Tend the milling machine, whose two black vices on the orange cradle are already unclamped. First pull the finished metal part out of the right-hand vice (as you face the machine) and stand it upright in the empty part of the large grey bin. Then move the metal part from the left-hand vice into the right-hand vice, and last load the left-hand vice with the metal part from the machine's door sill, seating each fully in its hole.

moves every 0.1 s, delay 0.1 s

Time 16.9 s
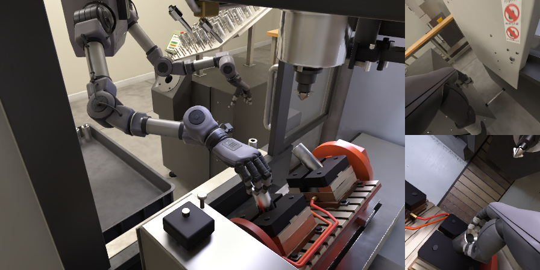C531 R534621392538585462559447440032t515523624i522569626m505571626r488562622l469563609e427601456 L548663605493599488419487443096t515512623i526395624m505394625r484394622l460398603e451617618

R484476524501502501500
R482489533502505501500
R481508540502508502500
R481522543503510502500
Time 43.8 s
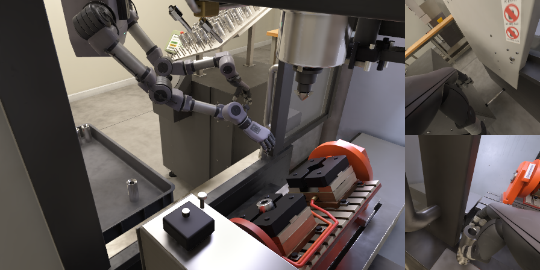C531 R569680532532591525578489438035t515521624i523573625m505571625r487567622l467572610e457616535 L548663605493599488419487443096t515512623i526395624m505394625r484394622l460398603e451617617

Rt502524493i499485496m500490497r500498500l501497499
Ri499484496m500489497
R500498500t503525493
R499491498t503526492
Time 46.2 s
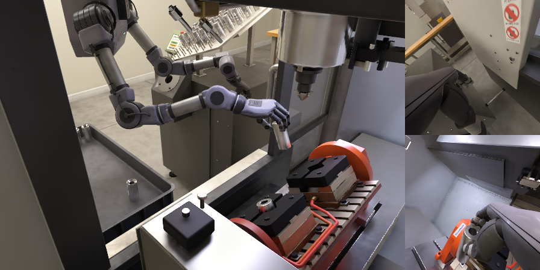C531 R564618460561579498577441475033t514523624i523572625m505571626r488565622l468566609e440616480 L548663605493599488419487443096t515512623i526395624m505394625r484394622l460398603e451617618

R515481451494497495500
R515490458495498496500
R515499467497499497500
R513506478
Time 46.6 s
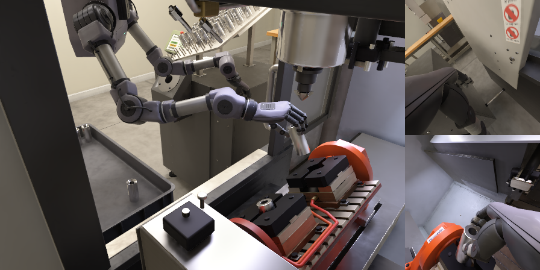C531 R569612442565576495574435482033t516523624i523572625m505571626r488565622l468566609e444608473 L548663605493599488419487443096t515512623i526395624m505394625r484394622l460398603e451617617

R509508487499500499500
R505507495
hold
hold
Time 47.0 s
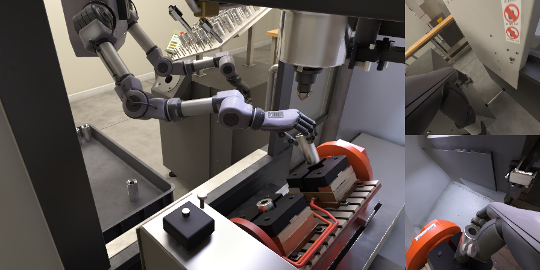C531 R573615436566575494573434484033t516523624i523572625m505570626r488565622l468566609e449605473 L548663605493599488419487443096t515512623i526395624m505394625r484394622l460398603e451617617

hold
R501500500499500501500
R502501499499501501500
R504502498498501502500
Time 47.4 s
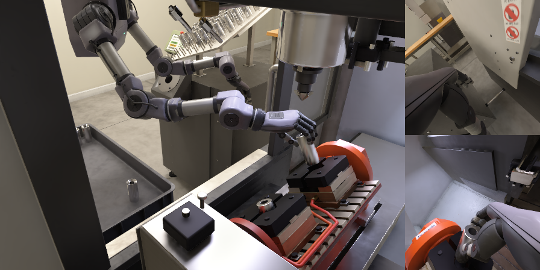C531 R574616436566575494574434484033t516523624i523572625m505570626r488565622l468566609e450605473 L548663605493599488419487443096t515512623i526395624m505394625r484394622l460398603e451617617

R504503497498501502500
R504504497499502502500
R503504498499502501500
R503504498
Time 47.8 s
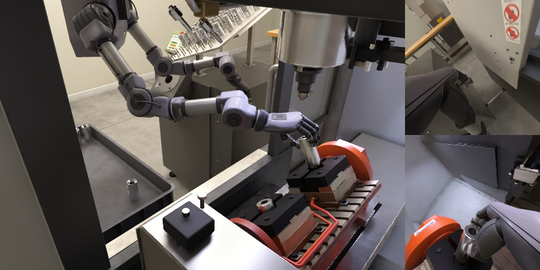C531 R575617434564577491575436483033t516523624i523572625m505570626r488565622l468566609e452604475 L548663605493599488419487443096t515512623i526395624m505394625r484394622l460398603e451617617

R502504498
R502504497
R502504498
R502504498
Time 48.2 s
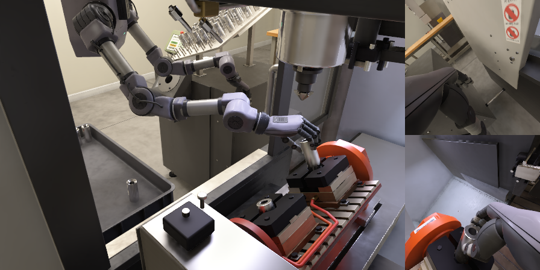C531 R576620434563577490575436483033t516523624i523572625m505570626r488565622l468566609e454603476 L548663605493599488419487443096t515512623i526395624m505394625r484394622l460398603e451617617

R502505498
R502505498
R502505498
R502504498
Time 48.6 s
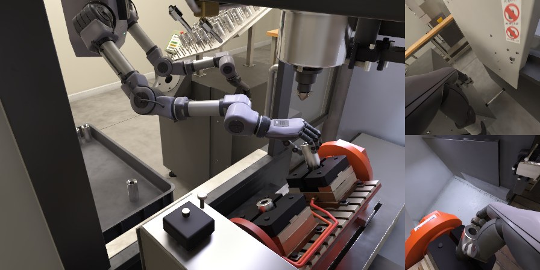C531 R577622433563577490575436483033t516523624i523572625m505570626r488565622l468566609e455603476 L548663605493599488419487443096t515512623i526395624m505394625r484394622l460398603e451617617

R502504497
R502503498t503534488
R500499500
hold
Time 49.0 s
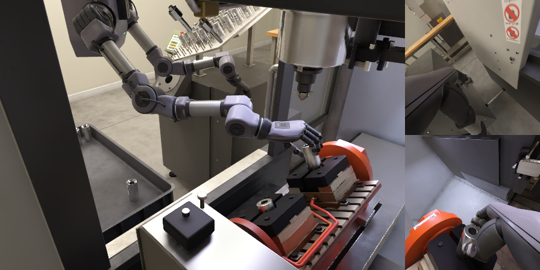C531 R577623432564576490575436483033t517523624i523572625m505570626r488565622l468566609e456602477 L548663605493599488419487443096t515512623i526395624m505394625r484394622l460398603e451617618

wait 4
R500499500t503530490i499482495m500489496
Rt501514497i499492499m500495499
Rt501500500i500501500m500500501
R500498500t500499500m500501500r500501500l500501500
R499498500i500501500
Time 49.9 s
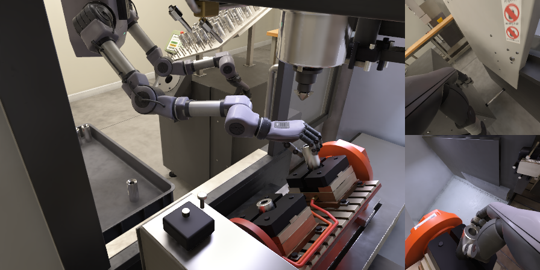C531 R577622433563577490575436483035t515522624i523572625m505571626r488565622l468566609e456602477 L548663605493599488419487443096t515512623i526395624m505394625r484394622l460398603e451617617

Rt500501500i500501500m500501499r500502500l500502500
R499499500t500500499i500502500m500502500r500503500l499503500
R499497501t500496499i501505500m500506500r499507500l499507500
R497492504t500492499i501508500m500508500r499511500l498510500
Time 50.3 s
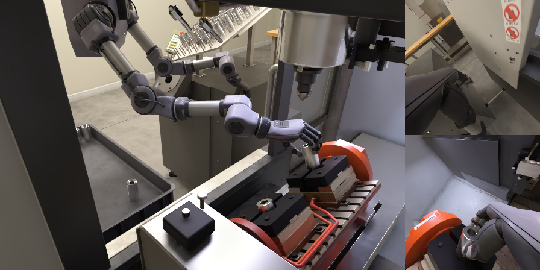C531 R577622433564577490575436483040t515519624i523575625m505573626r487568622l467569609e455603476 L548663605493599488419487443096t515512623i526395624m505394625r484394622l460398603e451617618

R494486507t500488500i501511500m500510500r499515500l498511501
R487480513500501501500t500489500i501512500m500510499r499513500l498512501
R480475520501502502500t500490501i501512500m500511500r499513500l497512500
R473479529501505502500t500491501i501511500m500511500r499512500l498511498
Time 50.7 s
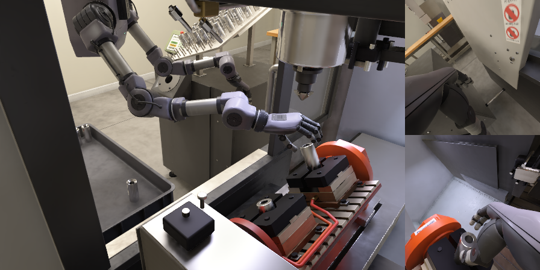C531 R574616436563577490575436483061t515508624i524586625m505583626r486582622l465582610e451605475 L548663605493599488419487443096t515512623i526395624m505394625r484394622l460398603e451617618

R468485535501508503500t500491500i501511500m500511500r499512500l498510497
R466491539502510504500t500492500i501508500m500509500r499510500l498508497
R466491538502510504500
R465490539502510504500i500499500
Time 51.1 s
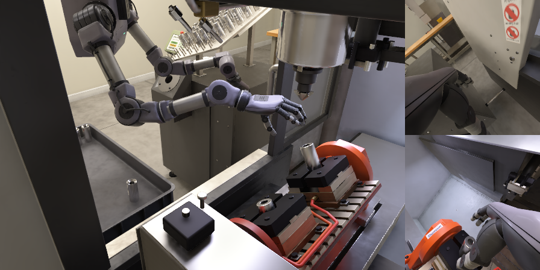C531 R560609450558580484575440473088t515496624i525601625m505598626r485598622l462595607e437615477 L548663605493599488419487443096t515512623i526395624m505394625r484394622l460398603e451617618

R465491538502509504500
R466492538502509504500
R468492536501509505500
R473493532501508505500
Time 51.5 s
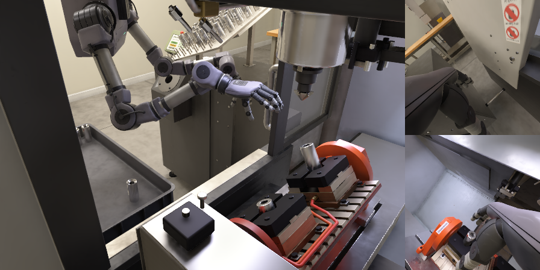C531 R547605463553582479574443463089t515494624i525599626m505599626r485599622l461597606e433621484 L548663605493599488419487443096t515512623i526395624m505394625r484394622l460398603e451617618

R479495525501506504500
R484496518501504503500
R489498512501503502500
R495499506
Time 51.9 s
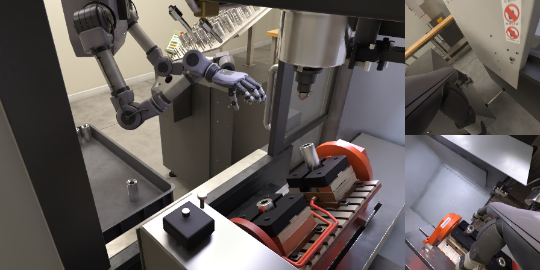C531 R536603475546585475572448454090t515494624i525599626m505599626r485599622l461597606e434627499 L548663605493599488419487443096t515512623i526395624m505394625r484394622l460398603e451617617

hold
R500500500
hold
hold
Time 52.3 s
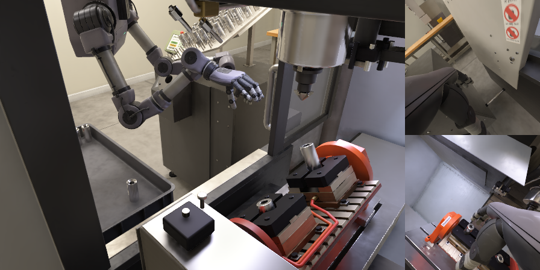C531 R536602476546585475572448453090t515494624i525599626m505599626r485599622l461597606e434627500 L548663605493599488419487443096t515512623i526395624m505394625r484394622l460398603e451617617

hold
hold
hold
hold
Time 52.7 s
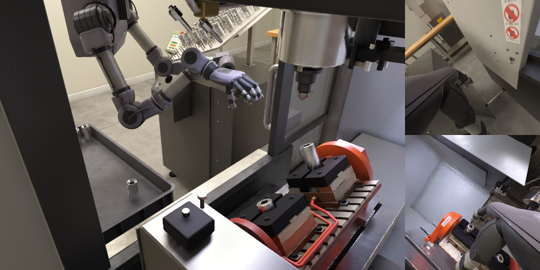C531 R536603476545585475572448454090t515494624i525599626m505599626r485599622l461597606e434627500 L548663605493599488419487443096t515512623i526395624m505394625r484394622l460398603e451617618

hold
hold
hold
hold
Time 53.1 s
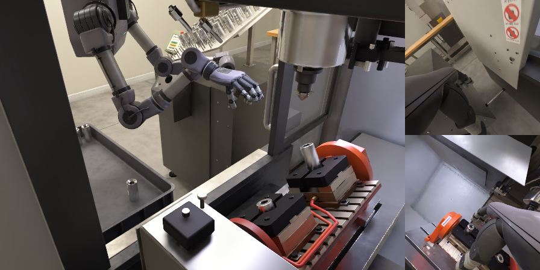C531 R536603476545585475572448454090t515494624i525599626m505599626r485599622l461597606e434627500 L548663605493599488419487443096t515512623i526395624m505394625r484394622l460398603e451617618

done
